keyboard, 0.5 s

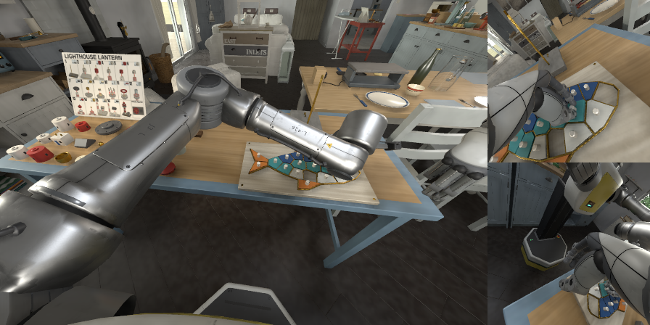R 479 333 232, 0 100 0, -87 0 -49, 35, tips 14 25 134, 26 76 136, 6 76 135, -11 44 71. L 297 405 390, 10 99 -2, -12 -1 -99, 0, tips 17 -40 134, 26 -61 136, 6 -51 133, -11 -47 60. Base. Head 7 45. Camera 442, 0 71 70, 100 0 0

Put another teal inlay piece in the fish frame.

L> a2 f5 w4
